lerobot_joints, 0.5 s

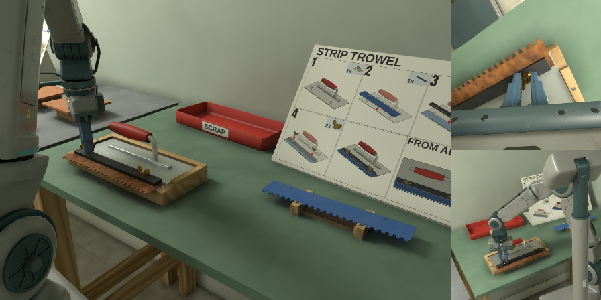R joints -21 16 29 113 -10 53 76, 358 311 61, 0 0 -100, 35 94 0, 12. Torso joints 380. Base. Camera -32 -436 396, 69 60 -40, 66 -75 1
{"j1.pos": -20.8, "j2.pos": 16.3, "j3.pos": 29.5, "j4.pos": 113.3, "j5.pos": -9.9, "j6.pos": 52.9, "j7.pos": 75.8, "grip.pos": 11, "t1.pos": 380.3, "forward.pos": 0.0, "left.pos": 0.0, "turn_left.pos": 0.0}

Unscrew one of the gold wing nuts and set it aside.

{"j1.pos": -9.4, "j2.pos": 19.0, "j3.pos": 43.7, "j4.pos": 113.1, "j5.pos": -16.3, "j6.pos": 54.1, "j7.pos": 14.0, "grip.pos": 6, "t1.pos": 380.2, "forward.pos": 0.0, "left.pos": 0.1, "turn_left.pos": 0.0}
